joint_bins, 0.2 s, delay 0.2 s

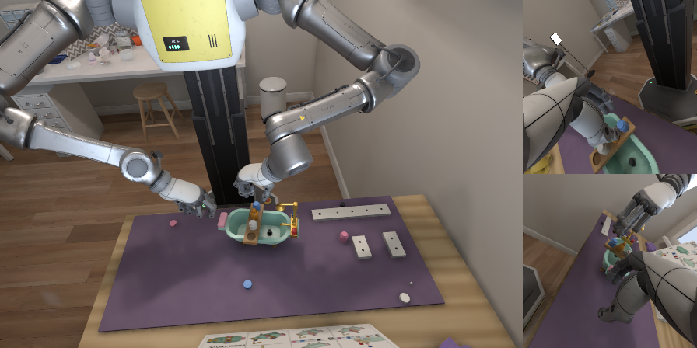R joints 64 46 -112 115 18 -23 47, 446 -36 121, -1 0 -100, 20 98 0, 57, tips 13 14 134, 26 87 136, 7 87 135, -11 44 71. L joints 42 55 -64 119 93 -61 -60, 439 145 170, 0 -2 -100, 48 88 -2, 36, tips 14 -24 134, 26 -76 135, 7 -77 135, -11 -45 66. Torso joints 895. Base. Camera 947 163 780, -69 1 -72, 6 100 -5

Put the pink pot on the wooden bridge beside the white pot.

128 128 128 128 128 128 128 140 128 128 128 128 128 128 128 128 128 128 128 128 127 152 138 136 138 140 145 88 128 128 128 128 128 128 128 128 128 128 128 129 127 128 128 128
